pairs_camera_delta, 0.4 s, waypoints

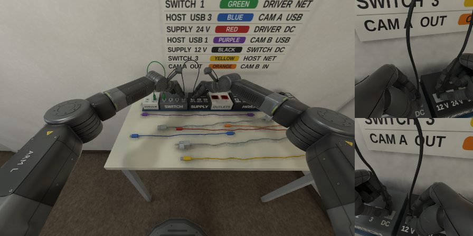R 96 -131 682, -60 53 60, 6 -72 69, 0, tips 16 37 124, 16 59 126, 7 45 63, -10 43 56, -22 41 51. L 31 -133 683, 59 53 61, 5 72 -69, 0, tips 16 -36 124, 16 -57 126, 6 -45 64, -10 -43 56, -22 -42 51. Base. Head 0 35. Camera 468, 0 -71 -70

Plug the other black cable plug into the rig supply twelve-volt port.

R: position x=+0 y=+2 z=+1 rotation rx=-0.2 ry=+0.1 rz=-0.1 thumb thumb_x=+1 thumb_y=+19 thumb_z=-7 index index_x=+3 index_y=-20 index_z=-8 middle middle_x=+0 middle_y=+0 middle_z=+0 ring ring_x=+0 ring_y=+0 ring_z=+0 little little_x=+0 little_y=+1 little_z=-1 | L: position x=+1 y=+3 z=+2 rotation rx=-0.1 ry=-0.1 rz=+0.1 grip=+1 thumb thumb_x=+1 thumb_y=-19 thumb_z=-7 index index_x=+3 index_y=+19 index_z=-8 middle middle_x=+0 middle_y=+0 middle_z=+0 ring ring_x=+0 ring_y=+0 ring_z=+0 little little_x=+0 little_y=+0 little_z=+0 | base forward=+0 left=+0 turn_left=+0.0
